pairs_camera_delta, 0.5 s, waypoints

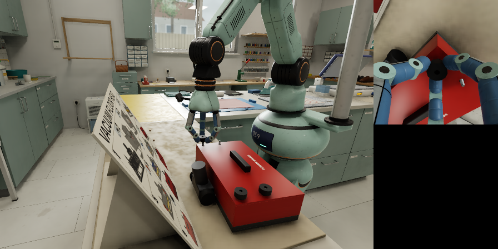R 49 40 613, -2 95 32, 89 -13 44, 19, tips 0 -16 146, 16 9 146, -15 9 146. Base. Camera 353, 2 -94 -33

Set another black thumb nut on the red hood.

position x=+1 y=+11 z=+4 rotation rx=+0.2 ry=+0.3 rz=+0.0 grip=-15 thumb thumb_x=+1 thumb_y=+11 thumb_z=-5 index index_x=-17 index_y=-10 index_z=-9 middle middle_x=+16 middle_y=-5 middle_z=-7 | base forward=+0 left=+0 turn_left=+0.0
